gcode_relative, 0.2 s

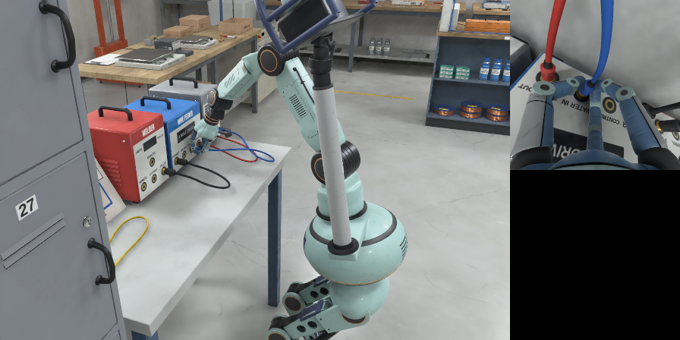R 550 -172 922, 45 -1 -89, 1 100 0, 7, tips 0 -24 145, 5 1 146, -4 3 147. Base. Camera -302 1352 1696, 33 -83 -45, -93 -36 -1

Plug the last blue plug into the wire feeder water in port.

G91 G1 X6.1 Y0.0 Z0.0 A0.0 B0.0 C0.0 S38.1
